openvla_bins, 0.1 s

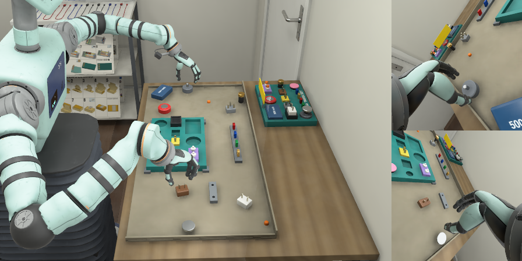R -40 124 1060, 1 81 59, 84 -32 43, 40, tips 12 13 104, 18 65 105, 4 65 105. L -34 -210 1656, 1 81 59, -97 -14 21, 57, tips 13 -5 105, 18 -74 106, 4 -74 106. Base. Camera 1670, -1 -81 -59

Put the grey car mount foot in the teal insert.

128 128 128 128 128 128 124 128 128 128 128 128 128 128 128 128 128 131 130 128 128 128 181 128 128 128 128 128 128 128 128 128 128 128 128
